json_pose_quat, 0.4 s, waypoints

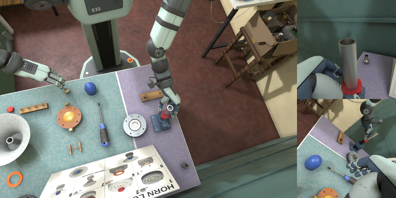R 336 -283 199, 0 0 -100, 48 88 0, 81, tips 13 -10 103, 18 89 104, 3 89 105, -11 90 102. L 590 83 125, 48 -47 -74, -70 -71 0, 19, tips 13 -17 105, 12 -59 105, 6 -38 53, -9 -36 47. Base. Camera 713 -120 807, -28 22 -93, 38 92 10
{"right": {"position": [0.336, -0.283, 0.199], "rotation": [0.001, 0.246, 0.969, 0.000], "gripper": 0.081, "thumb": [0.013, -0.010, 0.103], "index": [0.018, 0.089, 0.104], "middle": [0.003, 0.089, 0.105], "ring": [-0.011, 0.090, 0.102]}, "left": {"position": [0.590, 0.083, 0.125], "rotation": [0.135, 0.863, -0.355, 0.335], "gripper": 0.019, "thumb": [0.013, -0.017, 0.105], "index": [0.012, -0.059, 0.105], "middle": [0.006, -0.038, 0.053], "ring": [-0.009, -0.036, 0.047]}, "base": [0.000, 0.000, 0.000]}

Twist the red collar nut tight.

{"left": {"position": [0.590, 0.084, 0.123], "rotation": [0.167, 0.823, -0.440, 0.318], "gripper": 0.004, "thumb": [0.012, -0.035, 0.100], "index": [0.015, -0.041, 0.100]}}
